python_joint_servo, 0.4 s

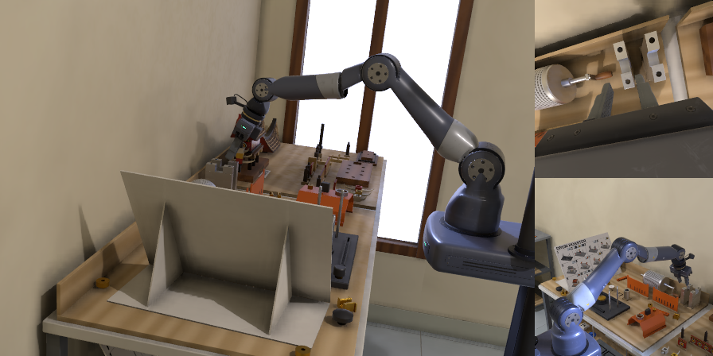R joints 9 60 41 5 56 -12, 767 -91 158, 40 1 -92, 2 -100 0, 37. Torso joints 473. Base. Camera 321 1685 634, 17 -94 -28, -97 -21 9
arm.servo_j([0.150, 1.043, 0.718, 0.081, 0.977, -0.206])
arm.gripper.move(0.037)
torso.move(0.473)
base.move(0.000, 0.000, 0.000)

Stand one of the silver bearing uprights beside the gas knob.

arm.servo_j([0.154, 1.063, 0.702, 0.082, 0.960, -0.193])
